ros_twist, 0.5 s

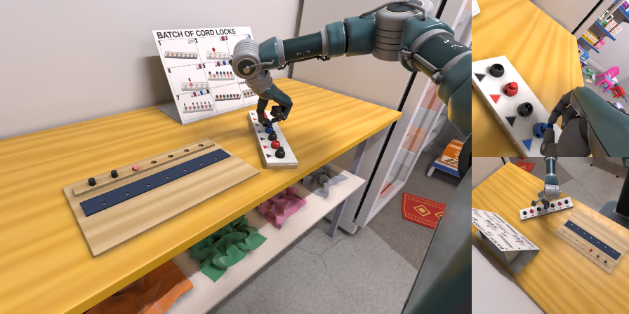R 540 -332 46, -1 0 -100, -33 -94 0, 2, tips 17 34 106, 19 56 108, 6 45 62, -10 43 56, -22 42 51. Base. Camera 138 249 367, 57 -62 -53, -71 -70 4

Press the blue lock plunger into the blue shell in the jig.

twist: {linear: {x: -0.003, y: -0.002, z: 0.049}, angular: {x: 0.00, y: 0.00, z: 0.00}}
gripper: {position: 0.000}
thumb: {thumb_x: 0.000, thumb_y: 0.000, thumb_z: 0.000}
index: {index_x: 0.000, index_y: 0.000, index_z: 0.000}
middle: {middle_x: 0.000, middle_y: 0.000, middle_z: 0.000}
ring: {ring_x: 0.000, ring_y: 0.000, ring_z: 0.000}
little: {little_x: 0.000, little_y: 0.000, little_z: 0.000}
cmd_vel: {linear: {x: 0.000, y: 0.000}, angular: {z: 0.000}}
